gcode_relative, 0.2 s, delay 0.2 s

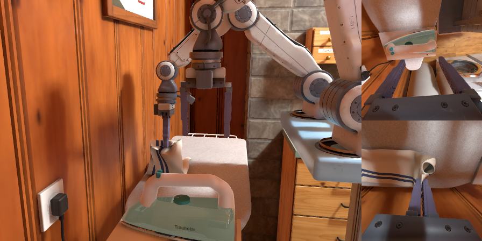R 755 -91 1012, 0 10 -99, 0 99 10, 3. L 591 235 1146, -2 0 -100, -100 0 2, 80. Camera 527 915 1319, 17 -96 -21, -98 -17 0

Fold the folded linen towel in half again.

T1 G91 G1 X0.2 Y-5.9 Z2.5 A0.6 B0.1 C0.3 S1.7
